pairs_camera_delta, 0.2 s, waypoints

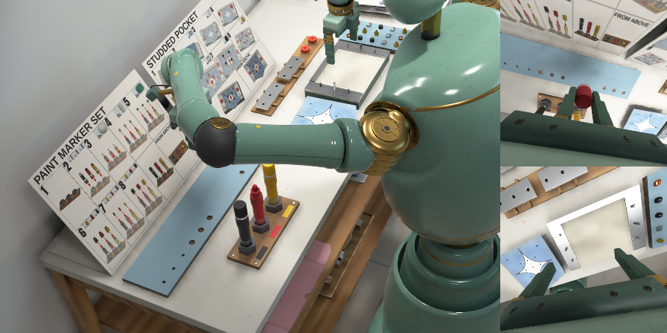R 251 -323 2073, 11 71 69, 58 -62 53, 110. L -125 -63 1792, 10 71 69, 44 -66 61, 28. Base. Camera 1379, -11 -71 -69

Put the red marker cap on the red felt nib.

R: position x=+0 y=+0 z=+0 rotation rx=+0.0 ry=+0.0 rz=+0.1 | L: position x=+54 y=+23 z=-53 rotation rx=-0.5 ry=+0.3 rz=-0.2 grip=-28 | base forward=+0 left=+0 turn_left=+0.0
